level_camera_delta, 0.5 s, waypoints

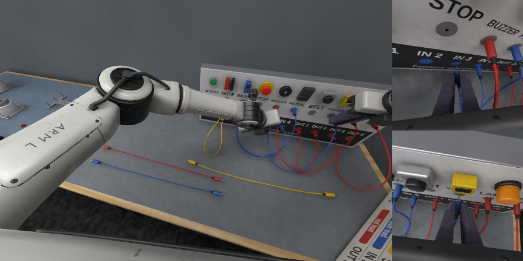R 489 348 341, 13 86 49, 97 0 -25, 12. L 298 444 391, 60 69 40, 80 -57 -21, 12. Base. Head 6 50. Camera 507, 0 76 65, 100 0 0

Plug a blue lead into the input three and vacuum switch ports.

R503500513500500500489 L503500512500500500488 B500500500
